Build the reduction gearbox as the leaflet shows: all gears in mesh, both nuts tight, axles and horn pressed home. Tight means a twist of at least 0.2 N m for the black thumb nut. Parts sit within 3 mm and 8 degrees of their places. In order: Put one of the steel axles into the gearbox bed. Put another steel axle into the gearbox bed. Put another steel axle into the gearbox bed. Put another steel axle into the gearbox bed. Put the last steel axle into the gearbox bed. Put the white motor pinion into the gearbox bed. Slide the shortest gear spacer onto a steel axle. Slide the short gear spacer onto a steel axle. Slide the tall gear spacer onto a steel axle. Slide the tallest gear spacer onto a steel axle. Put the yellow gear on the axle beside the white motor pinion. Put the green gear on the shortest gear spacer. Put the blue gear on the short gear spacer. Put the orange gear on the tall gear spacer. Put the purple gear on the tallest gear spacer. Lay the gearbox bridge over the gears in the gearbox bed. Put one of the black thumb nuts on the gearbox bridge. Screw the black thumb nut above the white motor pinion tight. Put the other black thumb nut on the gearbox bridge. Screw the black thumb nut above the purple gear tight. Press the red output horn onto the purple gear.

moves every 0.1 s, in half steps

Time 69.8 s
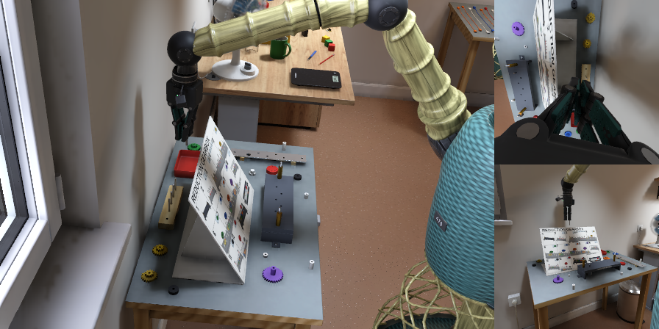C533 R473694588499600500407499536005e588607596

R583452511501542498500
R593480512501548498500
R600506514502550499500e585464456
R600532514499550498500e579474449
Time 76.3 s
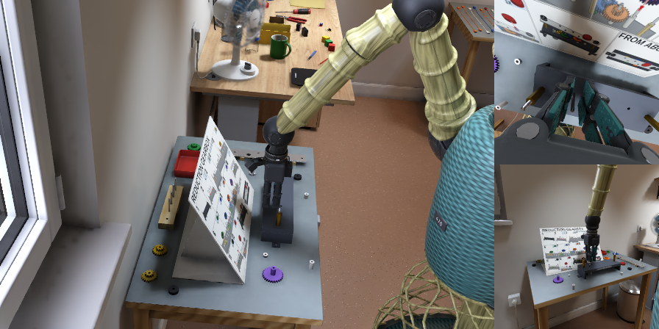C533 R534755597500600500507500600018e604601581

R502488499
R499474498
R499454498
R498436499500498500500e546480486
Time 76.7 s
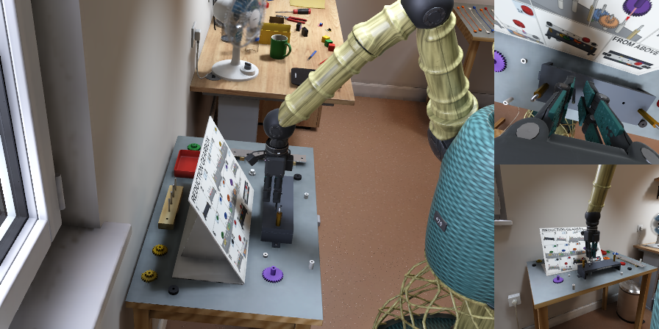C533 R534750597500600500507500600018e608599581

R483420499500490500500
R466412498500480500504
R450410500499472498500
R441412499500466500500
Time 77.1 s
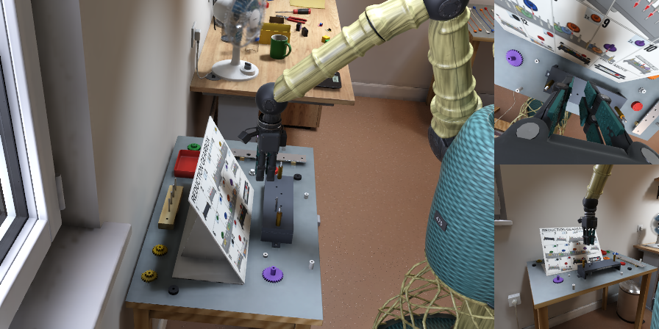C533 R527731597500600500493500600022e617594582

R434414497500462500500
R430418496500458500500e488496535
R424422496500456500500e478500538
R419426495500454500500
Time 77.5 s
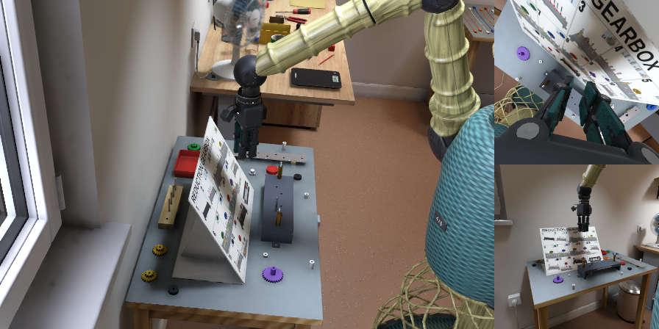C533 R512712597500600500463500593022e615593591

R415432496500450500500
R411440497500448500500
R405452495498444501500
R398466495498442501500
